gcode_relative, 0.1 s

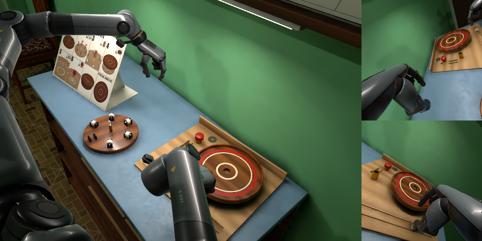R 476 -182 95, 14 2 -99, 99 -9 14, 21, tips 17 21 123, 26 72 125, 6 44 75, -13 40 67. L 628 280 192, 0 0 -100, -71 70 0, 20, tips 17 -21 123, 26 -72 125, 6 -44 75, -13 -40 66. Base. Camera 126 -526 776, 47 59 -65, 80 -60 4

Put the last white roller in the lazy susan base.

T1 G91 G1 X0.6 Y-4.1 Z-11.7 A0.0 B-0.4 C-0.7 S20.7
T2 G91 G1 X0.0 Y0.0 Z0.0 A0.0 B0.0 C0.0 S20.6
